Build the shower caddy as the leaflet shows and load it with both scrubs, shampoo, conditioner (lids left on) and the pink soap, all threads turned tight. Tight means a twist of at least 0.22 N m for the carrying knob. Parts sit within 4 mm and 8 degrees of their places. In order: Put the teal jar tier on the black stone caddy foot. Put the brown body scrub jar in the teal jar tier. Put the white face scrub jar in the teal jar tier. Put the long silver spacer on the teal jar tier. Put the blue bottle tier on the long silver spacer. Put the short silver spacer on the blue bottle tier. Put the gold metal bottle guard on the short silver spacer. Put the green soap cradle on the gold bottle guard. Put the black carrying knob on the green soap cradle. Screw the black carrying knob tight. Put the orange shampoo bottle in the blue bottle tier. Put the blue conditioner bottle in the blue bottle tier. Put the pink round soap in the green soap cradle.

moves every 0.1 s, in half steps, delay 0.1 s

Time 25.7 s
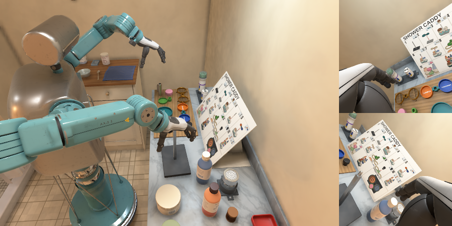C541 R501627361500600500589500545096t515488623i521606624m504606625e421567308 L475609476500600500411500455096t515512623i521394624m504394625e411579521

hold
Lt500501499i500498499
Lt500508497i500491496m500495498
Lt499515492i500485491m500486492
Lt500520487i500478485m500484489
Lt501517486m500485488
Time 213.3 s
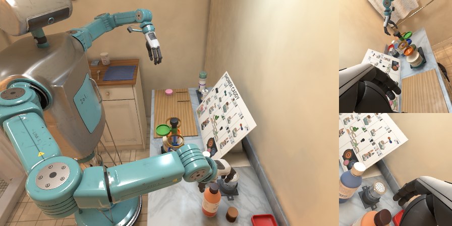C541 R531645334499600500589501546074t515503624i521591626m504591626e443589300 L475615496500600500445500584037t515479625i521427626m504427626e403581550

hold
R505518505500496500500
R510538511500494498500
R508554510
R503558505e508518508
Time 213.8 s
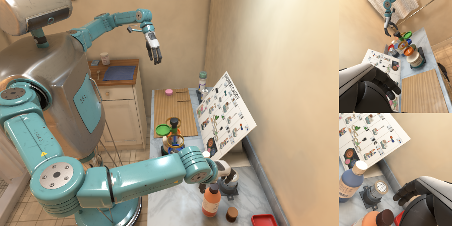C541 R532648335500600500588500548074t515503624i521591626m504591626e444590301 L475615496500600500445500584037t515479625i521427626m504427626e403581550

R500560500
R500558500
R500552500
R500542500
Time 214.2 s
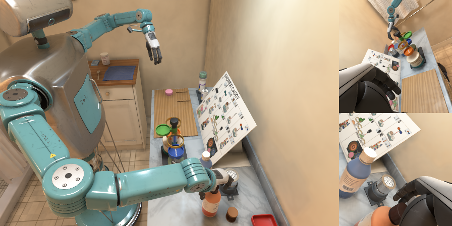C541 R533660335500600500587500548074t515503624i521591626m504591626e446595303 L475615496500600500445500584037t515479625i521427626m504427626e403582550

R500524500
R500508500
hold
Rt500504500i500498500m500497500
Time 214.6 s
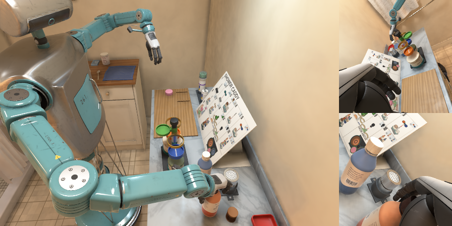C541 R533666335500600500588500548074t515503624i521591626m504591626e446598304 L475615496500600500445500584037t515479625i521427626m504427626e403582550

Rt500507500i500496500m500495500
Ri500496500
Rt500506500i500495500m500495500
Rt500505500i500495500m500495500
Rt500505500i500495500m500495500
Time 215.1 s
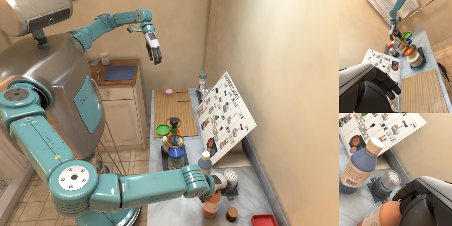C541 R533666335500600500588500548061t515510624i521586626m504585626e446598304 L475615496500600500445500584037t515479625i521427626m504427626e403582550

Rt500504500i500495500m500495500
Rt500499500i500495500m500494500
Ri500495500m500494500
Ri500495500m500500499
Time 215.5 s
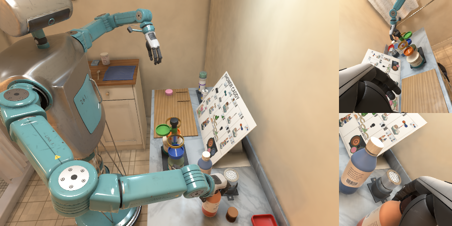C541 R533666335500600500588500548053t515512624i521581626m504580626e446598304 L475615496500600500445500584037t515479625i521427626m504427626e403582550

Rt500505500i500499500m500499499
Rt501513499i500496499m500498499
Rt501518498i499493499m500495499
Ri499491499m500494499
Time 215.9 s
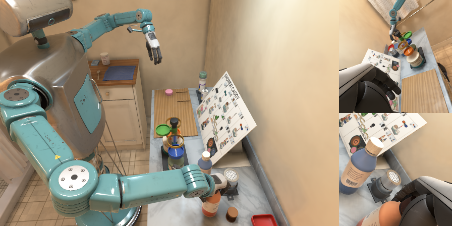C541 R533666335500600500588500548051t515513624i522579625m504579625e446598304 L475615496500600500445500584037t515479625i521427626m504427626e403582550

R500500500t501517498i499489499m500492499
hold
hold
Rt500517498
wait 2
R500490500
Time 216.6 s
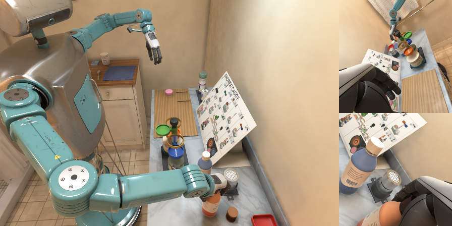C541 R533666335500600500588500548050t515514624i521578626m504578625e446598304 L475615496500600500445500584037t515479625i521427626m504427626e403582550

R500478500
R502460500
R500448500
R500432500500498500500
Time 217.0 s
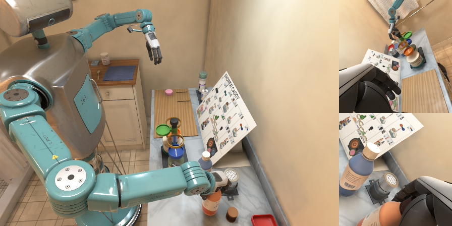C541 R533661335500600500588500548050t515514624i521578626m504578626e446596303 L475615496500600500445500584037t515479625i521427626m504427626e403582550

R500422500e496464491
R499412504502498500500e496460491
R497406503502496500500e500462494
R496406509500494502500e500466498
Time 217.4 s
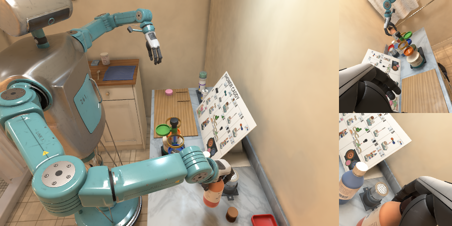C541 R532642335500600500587500550050t515514624i521578626m504578626e444588301 L475615496500600500445500584037t515479625i521427626m504427626e403582550

R494410517500494500500e500466498
R489426528500494500500
R484438539500492502500
R480442553500490502500
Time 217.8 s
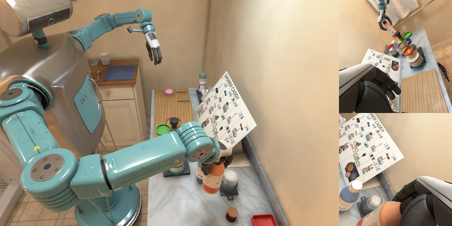C541 R531628339500600500585500553050t515514624i521578626m504578626e444583300 L475615496500600500445500584037t515479625i521427626m504427626e403582550

R475442564500490500500
R472440569500490500500
R469438573502490500500
R469436573501490502500e513466516
